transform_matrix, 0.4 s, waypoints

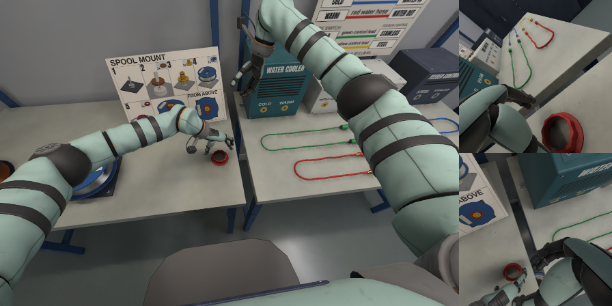R 588 -109 264, -32 72 -62, 24 -56 -79, 50, tips 13 8 105, 20 71 105, 5 71 106. L 508 -30 61, 0 0 -100, -17 99 0, 81, tips 13 11 103, 20 -89 104, 5 -90 105. Base. Camera 119 -11 609, 56 -9 -83, -14 -99 1
right matrix: 0.916 0.245 -0.317 0.588 0.401 -0.565 0.721 -0.109 -0.003 -0.788 -0.616 0.264; gripper: 0.050; thumb: 0.013 0.008 0.105; index: 0.020 0.071 0.105; middle: 0.005 0.071 0.106
left matrix: -0.986 -0.169 -0.001 0.508 -0.169 0.986 0.003 -0.030 0.000 0.003 -1.000 0.061; gripper: 0.081; thumb: 0.013 0.011 0.103; index: 0.020 -0.089 0.104; middle: 0.005 -0.090 0.105
base: 0.000 0.000 0.000

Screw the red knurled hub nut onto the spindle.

right gripper: 0.049; thumb: 0.013 0.009 0.105; middle: 0.005 0.070 0.106
left matrix: -0.984 -0.176 -0.003 0.509 -0.176 0.984 -0.006 -0.033 0.004 -0.005 -1.000 0.031; gripper: 0.072; thumb: 0.013 0.000 0.104; index: 0.020 -0.080 0.105; middle: 0.005 -0.081 0.105
